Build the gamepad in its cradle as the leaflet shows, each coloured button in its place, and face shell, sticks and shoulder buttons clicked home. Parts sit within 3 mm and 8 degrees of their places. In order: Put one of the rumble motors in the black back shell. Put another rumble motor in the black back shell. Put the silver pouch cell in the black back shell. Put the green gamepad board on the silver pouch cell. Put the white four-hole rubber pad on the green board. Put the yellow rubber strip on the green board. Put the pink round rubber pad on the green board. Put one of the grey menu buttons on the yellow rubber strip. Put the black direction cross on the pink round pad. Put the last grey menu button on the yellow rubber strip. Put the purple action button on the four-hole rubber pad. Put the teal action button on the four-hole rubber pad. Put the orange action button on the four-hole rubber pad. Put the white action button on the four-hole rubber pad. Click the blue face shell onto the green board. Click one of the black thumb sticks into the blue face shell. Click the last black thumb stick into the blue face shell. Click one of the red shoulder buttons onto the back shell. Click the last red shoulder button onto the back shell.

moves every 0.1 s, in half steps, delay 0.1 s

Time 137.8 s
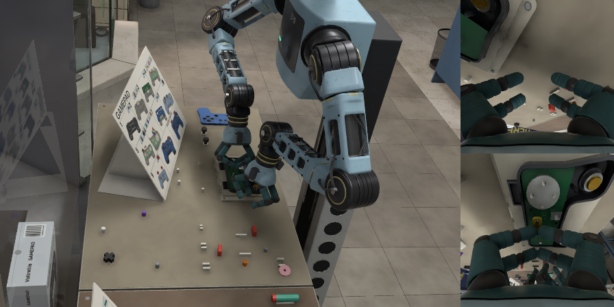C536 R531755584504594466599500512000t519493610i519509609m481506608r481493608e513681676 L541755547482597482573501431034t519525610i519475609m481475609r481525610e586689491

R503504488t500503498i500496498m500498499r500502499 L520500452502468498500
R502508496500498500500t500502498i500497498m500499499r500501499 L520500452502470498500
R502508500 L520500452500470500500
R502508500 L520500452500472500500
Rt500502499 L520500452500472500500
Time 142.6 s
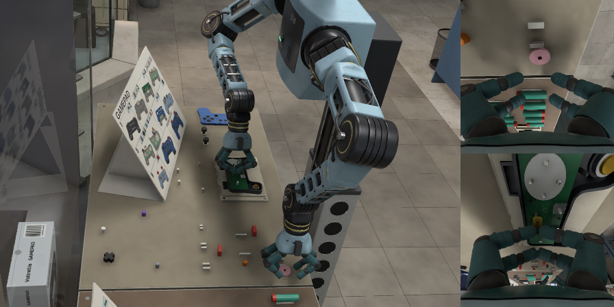C536 R532757581504594466599500513002t519492610i519510610m481507608r481493608e513683672 L562760489500598480600501507034t519525610i519475609m481475609r481525610e575639464

R496502504500510500500
R496504504
R500506502
R502506502t500503498i500496498
R502506502
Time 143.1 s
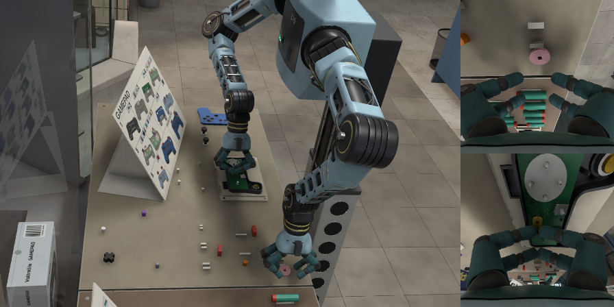C536 R531757581503594466600500508002t519492610i519510610m481507608r481493608e514684672 L562760489500598480600501507034t519525610i519475609m481475609r481525610e575639464

R502506502
hold
hold
hold
hold
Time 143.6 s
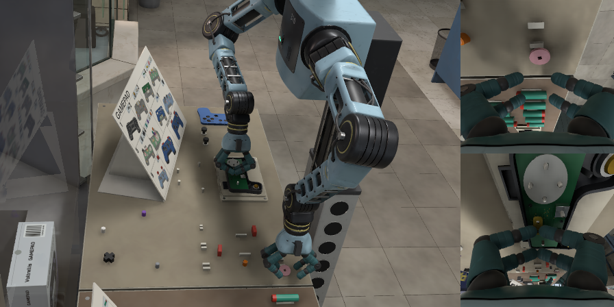C536 R531758581503594466600500508002t519492610i519510610m481507608r481493608e514684672 L562760489500598480600501507034t519525610i519475609m481475609r481525610e575639464

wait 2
R502500502i500494496m500497499r500503499 L503506506
R502502502t500504497m500497498r500503498 L505512511500498500500
R504504502 L507520513500496500500
R504504502 L506522515
R502504502i500493495 L505522513
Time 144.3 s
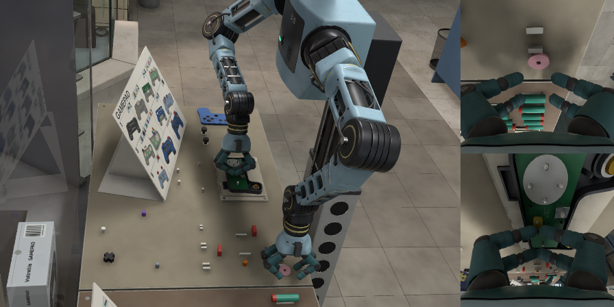C536 R531759581503594466600500508002t519492610i519510610m481506608r481494608e514684672 L563763490501598480600501509034t519525610i519475609m481475609r481525610e578643465

R502504502 L503518510
R502506502 L501512508
R502506502 L499508506
hold
L502502502
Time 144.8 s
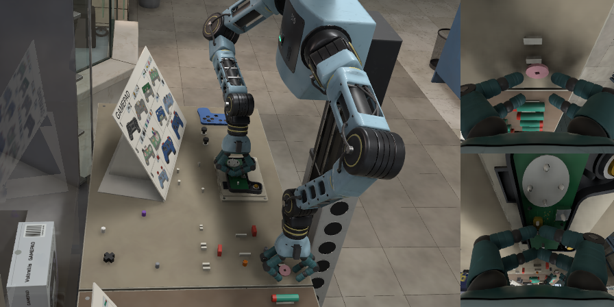C536 R531760581503594466600500508002t519492610i519510610m481506608r481494608e514685672 L563766491501598480600501509034t519525610i519475609m481475609r481525610e581647466

hold
Rt500503498i500495496m500498499r500502499 Lt500495500i500506500m500506500r500495500
Rt500501500i500498499m500499500r500501500 Lt500489500i500512500m500512500r500489500
Rt500499500i500501500m500501500r500499500 Lt500493500i500506500m500506500r500493500
Rt500496500i500504500m500503500r500497500 Lt500497498i500504498m500504498r500495498
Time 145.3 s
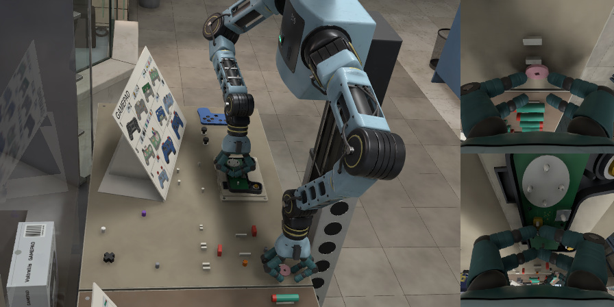C536 R531760581503594467600500508002t519492610i519510610m481506608r481493608e514685672 L563766491501598480600501509021t519518610i519481610m481482609r481519610e581647466

Rt500494500i500506500m500505500r500495500 Lt500499497i500503497m500503497r500497497
Ri500504499m500506500r500494500 Lt500496498i500506497m500505498r500495497
Rt500497499 Lm500505498
Ri500500499 L502498502498500500500t500496499i500506498
Lt500495498i500507497m500503499r500497499
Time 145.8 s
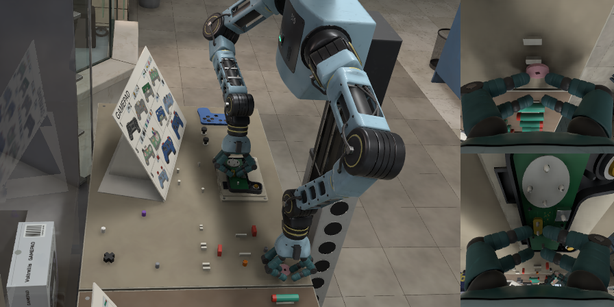C536 R531760581503594466600500508012t519486609i519515609m481513608r481487609e514685672 L563766491501598480600501509018t519517609i519483609m481487607r481513607e581647466

Rm500501501 Lt500495497i500508496m500503499r500497499
Lt500494497i500509495m500503499r500497498
Lm500503498r500497498
Lt500493496i500510494
Li500511494m500502499r500498499
Li500511493m500502499r500498499
R502498502
R502492502 L500498502
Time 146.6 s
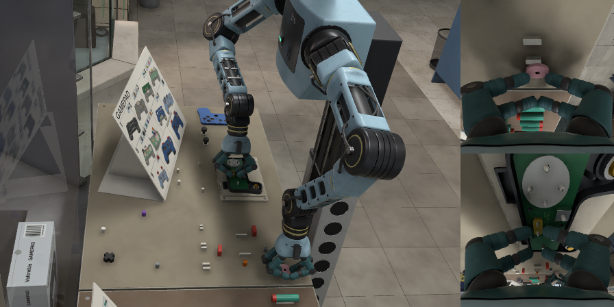C536 R531760581503594466600500508013t519486609i519515609m481514609r481486609e514685672 L563766491501598479600501509018t519517609i519483609m481493604r481508604e581647466

R500486502 L500494502
R500480502 L500490502i500510495m500499501r500501501
R499480506 L500482504t500496497i500507496m500496502r500504502
R496484514 L499474508t500496498i500506497m500495503r500505503
R493490529 L488468519498502500500t500497498
